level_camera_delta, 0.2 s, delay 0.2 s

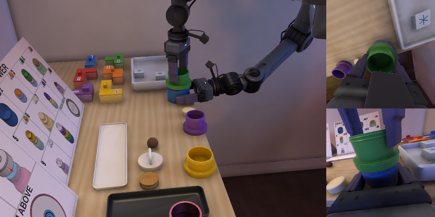R 34 537 1024, -98 9 -18, -18 0 98, 82. L 40 457 1025, 0 100 0, 45 0 89, 73. Base. Camera 557, -2 50 86, 100 3 0

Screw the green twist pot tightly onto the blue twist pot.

R500500500500500500491 L499503499500500500497 B500500500
